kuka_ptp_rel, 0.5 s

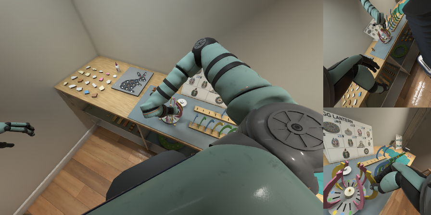R joints 85 37 -114 114 -142 120 3, 339 -228 182, 35 -23 -91, -47 -88 5, 1, tips 12 31 105, 18 43 106, 4 46 105. L joints 19 85 -15 104 141 -83 -31, 383 367 334, 0 -2 -100, -34 94 -2, 46, tips 12 -10 104, 18 -69 106, 3 -69 106. Torso joints 448. Base. Head -25 55. Camera 58 -29 709, 52 -24 -82, -42 -91 0

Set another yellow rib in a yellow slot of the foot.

R: PTP_REL {A1 -2.78, A2 4.27, A3 2.96, A4 -1.76, A5 0.52, A6 -3.24, A7 1.96}
R: GRIP(0.0)
L: GRIP(46.3)
